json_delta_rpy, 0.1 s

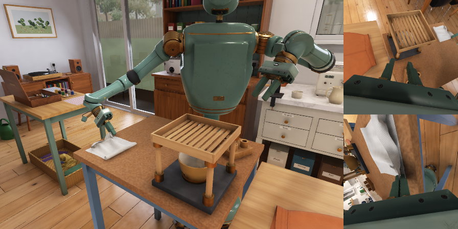R 240 -556 872, 42 56 -71, -43 -57 -71, 2. L 530 39 1146, 25 -59 -77, -92 -39 0, 34. Base. Camera 1183 -274 1334, -93 2 -36, 2 100 -1

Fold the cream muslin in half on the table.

{"right": {"position": {"x": -0.1, "y": -1.1, "z": 2.8}, "rotation": {"roll": 0.5, "pitch": -1.0, "yaw": 0.0}, "grip": 0.03}}
